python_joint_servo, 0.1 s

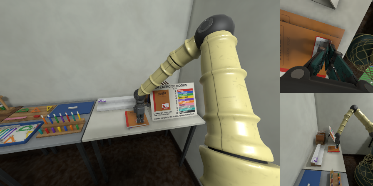R joints 144 30 8 115 -46 -41 136, 650 -335 39, -4 1 -100, -95 31 5, 4. Torso joints 490. Base. Head -29 28. Camera 129 -44 607, 77 -43 -47, -48 -88 0
arm.servo_j([2.516, 0.517, 0.139, 2.003, -0.802, -0.724, 2.366])
arm.gripper.move(0.004)
torso.move(0.490)
base.move(0.000, 0.000, 0.000)
head.move(-0.505, 0.490)

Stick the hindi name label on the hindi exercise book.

arm.servo_j([2.538, 0.518, 0.140, 2.011, -0.809, -0.726, 2.374])
arm.gripper.move(0.043)
